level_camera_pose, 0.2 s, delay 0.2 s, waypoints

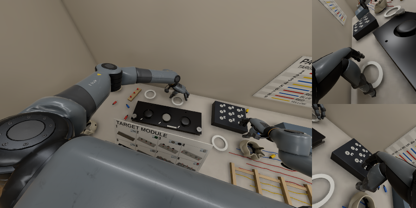R 500 579 196, -1 100 0, 27 0 96, 52, tips 17 12 124, 27 81 124, 6 81 125, -13 40 67. L 171 640 468, 0 100 0, -99 0 10, 96, tips 17 13 122, 29 -106 123, 6 -107 125, -13 -40 67. Base. Head 17 57. Camera 685, 0 84 54, 100 0 0
R625645299499600500527500596052t500500500i500500500m500500500r500500500 L543660367500600500401500510096t500500500i500500500m500500500r500500500 B500500500 E500500

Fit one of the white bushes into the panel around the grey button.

L543662367500600500401500510096t500499500r500500499 B500500501 E497499
